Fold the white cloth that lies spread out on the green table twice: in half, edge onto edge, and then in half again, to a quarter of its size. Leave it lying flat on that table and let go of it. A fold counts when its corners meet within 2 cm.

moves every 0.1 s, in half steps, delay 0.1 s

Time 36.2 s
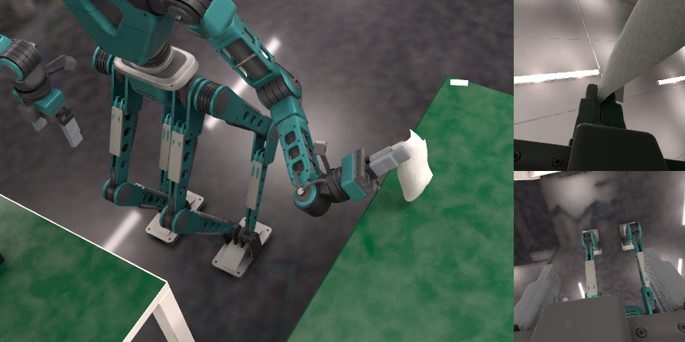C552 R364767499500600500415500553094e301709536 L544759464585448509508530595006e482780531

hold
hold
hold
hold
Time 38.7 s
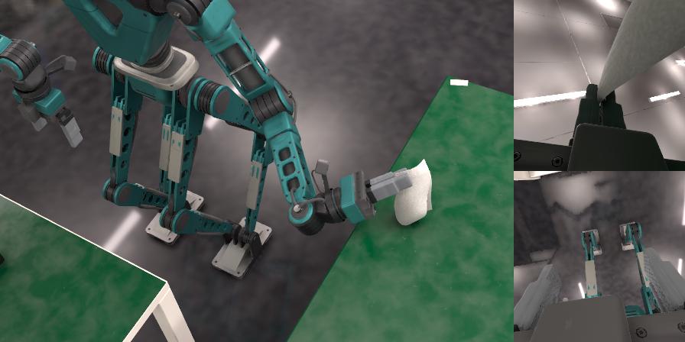C552 R364767499500600500415500552094e301709536 L544768453592463509503531595006e477781519

L501530460495500518500
L501532460494502521500
L501532460490502524500
L499530463488498529500
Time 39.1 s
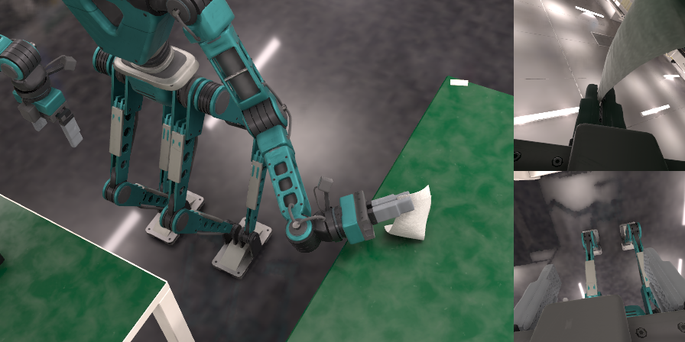C552 R364767499500600500415500552094e301709536 L544775443597476510499534594006e474779509

L498524471486498529500
L498518480487498525500
L499512490492498515500
hold
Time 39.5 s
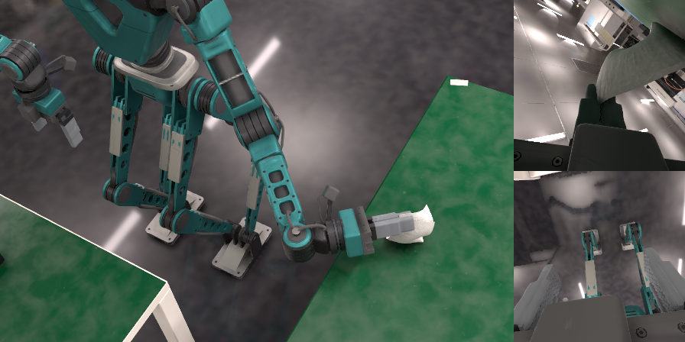C552 R364767499500600500415500553094e301709536 L544780437599497512490542590006e469777501

L500500500
hold
L500498500498500499500
L500494500487498491500
